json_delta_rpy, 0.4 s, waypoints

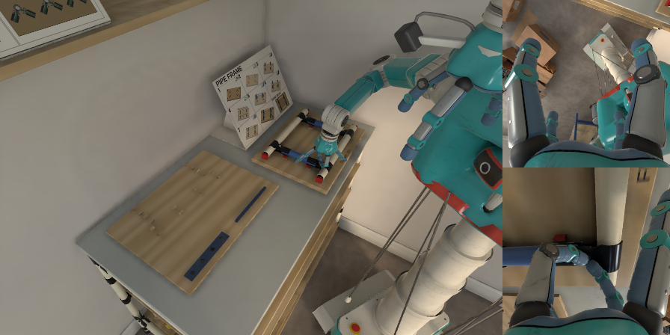R 167 -477 849, 3 -6 -100, 35 94 -5, 3, tips 0 -7 111, 94 0 111, 0 10 112, -96 0 109. L 417 -18 1390, 0 0 -100, 0 -100 0, 126, tips 0 73 123, 73 0 123, 0 -73 123, -73 0 123. Base. Camera 770 129 1616, -33 -64 -70, -89 45 0

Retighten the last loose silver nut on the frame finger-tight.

{"right": {"position": {"x": -0.1, "y": -0.6, "z": -1.0}, "rotation": {"roll": 2.5, "pitch": -2.0, "yaw": -41.5}, "grip": 0.00, "thumb": {"thumb_x": 0.0, "thumb_y": 14.0, "thumb_z": -14.0}, "index": {"index_x": -7.7, "index_y": 0.0, "index_z": 5.8}, "middle": {"middle_x": 0.0, "middle_y": -25.0, "middle_z": -25.0}, "ring": {"ring_x": 9.0, "ring_y": 0.0, "ring_z": 7.3}}, "left": {"position": {"x": -0.1, "y": 0.1, "z": 0.1}, "rotation": {"roll": -0.1, "pitch": -0.2, "yaw": 0.0}}, "base": {"forward": -0.1, "left": -0.2, "turn_left": 0.0}}
